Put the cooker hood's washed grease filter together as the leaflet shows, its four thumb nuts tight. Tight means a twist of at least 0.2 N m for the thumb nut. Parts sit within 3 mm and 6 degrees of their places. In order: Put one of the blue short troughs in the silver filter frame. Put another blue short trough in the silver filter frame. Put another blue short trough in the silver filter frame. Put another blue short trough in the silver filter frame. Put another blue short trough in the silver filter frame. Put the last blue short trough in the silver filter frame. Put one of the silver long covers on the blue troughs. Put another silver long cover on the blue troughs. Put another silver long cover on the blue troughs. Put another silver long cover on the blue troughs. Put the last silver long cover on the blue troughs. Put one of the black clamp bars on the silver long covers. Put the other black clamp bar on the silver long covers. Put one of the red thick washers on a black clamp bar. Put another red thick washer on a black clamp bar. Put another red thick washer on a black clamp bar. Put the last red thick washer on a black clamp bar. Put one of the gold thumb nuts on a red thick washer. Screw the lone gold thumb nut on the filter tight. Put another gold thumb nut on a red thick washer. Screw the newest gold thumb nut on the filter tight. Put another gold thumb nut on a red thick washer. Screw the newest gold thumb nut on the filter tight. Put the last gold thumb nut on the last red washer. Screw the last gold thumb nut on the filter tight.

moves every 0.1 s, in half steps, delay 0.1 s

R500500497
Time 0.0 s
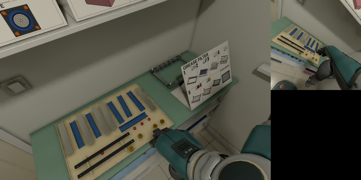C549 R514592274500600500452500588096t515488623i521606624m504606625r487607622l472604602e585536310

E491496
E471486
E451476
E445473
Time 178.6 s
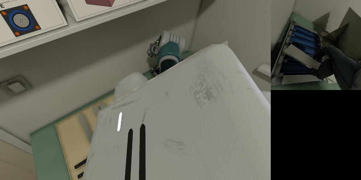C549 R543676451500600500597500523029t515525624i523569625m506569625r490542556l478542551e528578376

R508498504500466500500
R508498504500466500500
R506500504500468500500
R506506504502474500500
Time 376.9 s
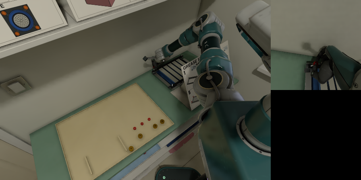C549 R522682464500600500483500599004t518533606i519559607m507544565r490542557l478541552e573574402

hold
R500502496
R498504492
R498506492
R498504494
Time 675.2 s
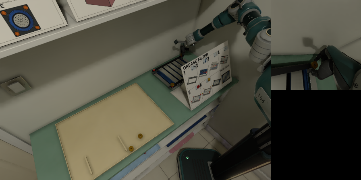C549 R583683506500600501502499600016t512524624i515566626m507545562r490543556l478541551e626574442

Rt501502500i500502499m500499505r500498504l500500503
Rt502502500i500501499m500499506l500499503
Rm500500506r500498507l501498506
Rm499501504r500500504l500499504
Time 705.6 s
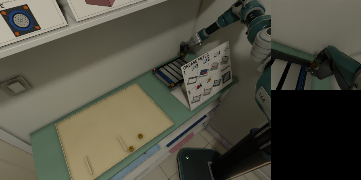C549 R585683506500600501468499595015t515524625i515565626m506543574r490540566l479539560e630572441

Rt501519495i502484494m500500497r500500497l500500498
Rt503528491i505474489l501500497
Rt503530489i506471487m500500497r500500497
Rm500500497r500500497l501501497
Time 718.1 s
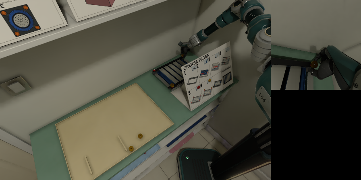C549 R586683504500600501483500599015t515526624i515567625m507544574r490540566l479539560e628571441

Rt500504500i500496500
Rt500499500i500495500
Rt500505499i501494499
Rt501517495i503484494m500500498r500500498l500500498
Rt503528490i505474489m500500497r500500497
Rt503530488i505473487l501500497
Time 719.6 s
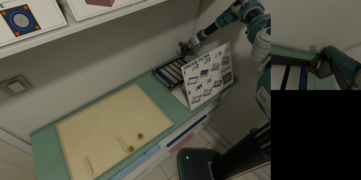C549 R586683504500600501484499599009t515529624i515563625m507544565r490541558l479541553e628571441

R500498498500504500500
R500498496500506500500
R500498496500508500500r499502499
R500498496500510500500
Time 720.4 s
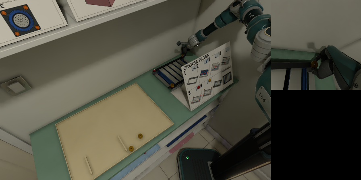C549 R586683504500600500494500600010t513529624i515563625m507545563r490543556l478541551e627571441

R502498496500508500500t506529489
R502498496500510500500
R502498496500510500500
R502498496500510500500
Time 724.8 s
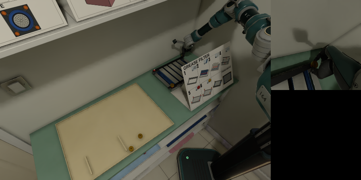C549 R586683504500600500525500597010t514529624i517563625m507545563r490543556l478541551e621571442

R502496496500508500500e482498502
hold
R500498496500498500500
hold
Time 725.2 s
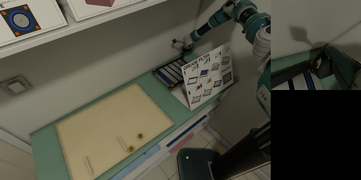C549 R586683504500600500528500596010t516529624i517563625m507545563r490543556l478541551e619571443

hold
hold
hold
R500498498500496500500
R500498498500490500500
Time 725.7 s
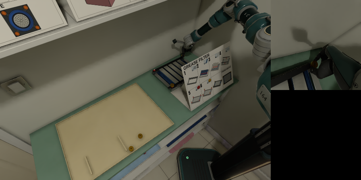C549 R586683504500600500526500597010t517529624i517563625m507545563r490543556l478541551e620571443

R502498496500490500500t511531487i504474489
R500498496500492500500
R500498496500496500500
hold
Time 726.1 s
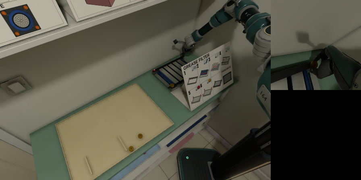C549 R586683504500600500518500598010t518529624i515563625m507545563r490543556l478541551e621570442

hold
R500498496500500500500t508528489i504477491
R500498498t508526490i504478492
R498498500500498500500t508524491i503479492
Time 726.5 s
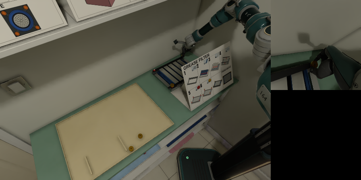C549 R586683504500600500516500599010t519529624i515563625m507545563r490543556l478541551e621570442

R496498500502496500500i503480493
R494498502502492500500t507523492i503481493
R492498506500490500500
R490498508500490500500t507522493i503482494
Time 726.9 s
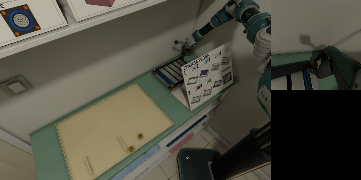C549 R586683504500600500511500599010t519528624i515562625m507545563r490543556l478541551e621570442

R488500508500490502500
R488500506500490500500i502484494
R486498506502490500500t506524492i502486495e482500502
R486498506502492502500
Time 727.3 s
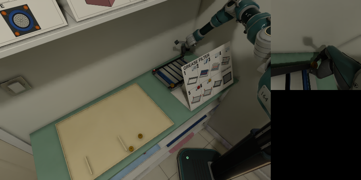C549 R585683505501600500503500600011t520526625i516561625m507545563r490543556l478541551e620570442

R488498504t504524492
R492498502500498500500
hold
hold
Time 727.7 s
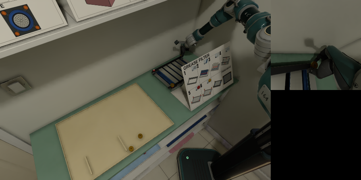C549 R584683505500600499500501600011t520527625i516561625m507545563r490543556l478541551e619570443

hold
Rt503523493
hold
R492498502
R490498502502498500500
R490496504
R490496504500498502500t502523493
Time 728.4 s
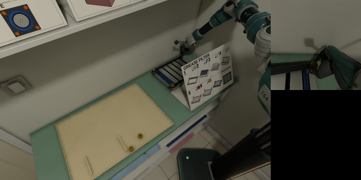C549 R583683506500600500499500600011t519527625i516561625m507545563r490543556l478541551e619570443

R490496506500498502500
R490496504502496500500
R490496504
R492498504t502524492
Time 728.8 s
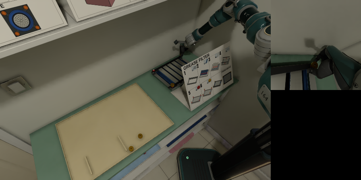C549 R582683506500600500497500600011t519526625i516561625m507545563r490543556l478541551e618570443

hold
hold
R498498500t501518495i502489496
R498498496t500506499i500496499
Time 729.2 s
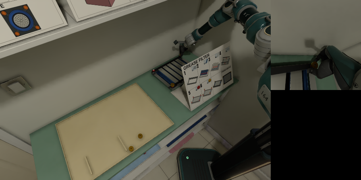C549 R582683507500600500497500600011t518527625i516561625m507545563r490543556l478541551e618570443

R500498496t500499500i500501500
R502498496t500498500i500501500
R502496496t500498500i500501500
Rt500498500i500502500
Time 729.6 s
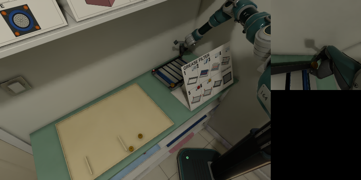C549 R582683507500600500497500600014t518525625i515563625m507545563r490543556l478541551e619570443

Rt500495500i500506500m500500502r500499501l500499501
Rt499494499i500509500m500501504r500499502l501498503
Rt498496499i500508500m500498507r500498506l501498505
Rt498499500m499498508r500499504l500499503
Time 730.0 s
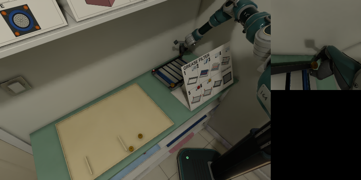C549 R582683507500600500497500600021t518521625i515569625m507545565r490542557l478540552e619570443

R502496496t498500500r500499507l500500502e510512500
R500490496i500501500m500500504r500499505l500500502
R500482496
R502472494500498500500r500500502
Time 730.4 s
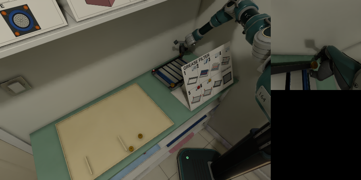C549 R582682506500600500497500600024t516519624i515573625m506543573r490540564l478539556e622571442

R500468488500496500500l500500502
R500464482500492500500
R498466478498490500500
R498474482498490500500l501500501
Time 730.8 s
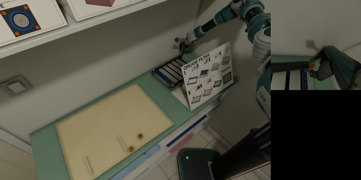C549 R582676505500600500494500600024t516519624i515574625m507543574r490540566l478539558e628568441

R498484488
hold
hold
R500500496
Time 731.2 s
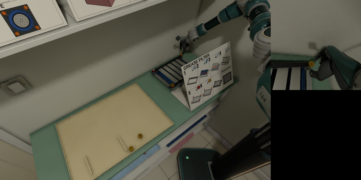C549 R581672503500600500489500599024t516519624i515574625m507543574r490540566l479539559e632566440

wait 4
R498500496
hold
hold
hold
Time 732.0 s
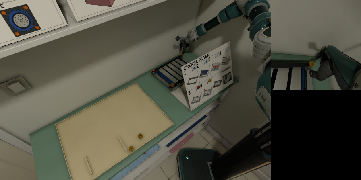C549 R581672502500600500489500599024t516519624i515574625m507543574r490540566l479539559e631566440

R490498484500498502500e504512498
R475500470e502514500
R459498451502496500500e496512502
R445496439e484506504
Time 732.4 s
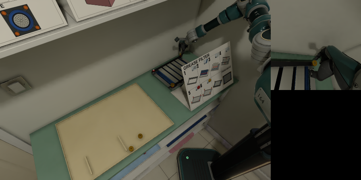C549 R577672499499600500488500599024t516519624i515574625m507543574r490540566l479539559e633568440

R437498429500496500500e478510506
R437500429500496500500e474512506
R435500431
R435502433500498500500
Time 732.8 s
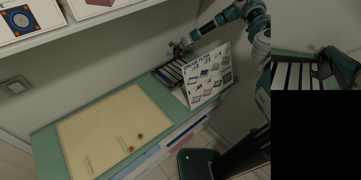C549 R564672484500600501485499599024t516519624i515574625m507543574r490540566l479539559e630569441

R433500433
R435500435
R435498435
R433498435
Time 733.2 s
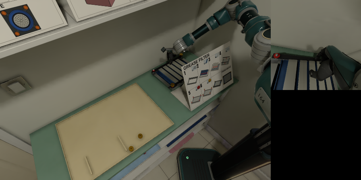C549 R550672471499600501485499599024t516519624i515574625m507543574r490540566l479539559e621572442

R433498437
R433496439
R435494437
R435494433
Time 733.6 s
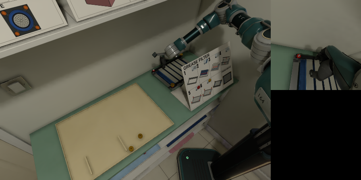C549 R535672458499600500485499599024t516519624i515574625m507543574r490540566l479539559e609575443

R439496431
R441496429
R447498427500502500500
R453500423500504500500e428512481
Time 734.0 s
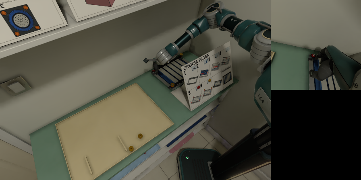C549 R522671444499600500485499599024t516519624i515574625m507543574r490540566l479539559e595579442

R456502419500506500500
R458500417500506500500
R462502415500506500500
R464500417500506500500
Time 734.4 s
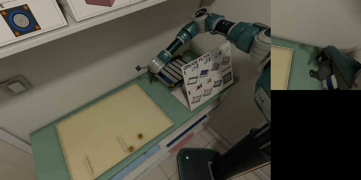C549 R512672427500600500489499599024t516519624i515574625m507543574r490540566l479539559e580582437

R470502415
R474504410500504500500
R480502408500506500500
R486502408500506500500
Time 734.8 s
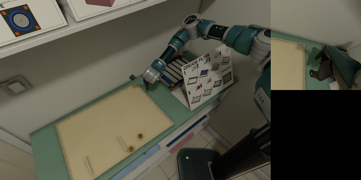C549 R505673409500600501493499600024t516519624i515574625m507543574r490540566l479539559e567587430

R488502408500506500500e445514455
R488504408500506500500e445514451
R488504406500506500500
R490508406500506500500
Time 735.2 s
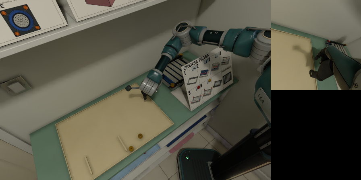C549 R502673389500600501497499600024t516519624i515574625m507543574r490540566l479539559e554590420

R488506408498506500500
R488504408498506500500
R490504408500506500500
R490506406500504500500
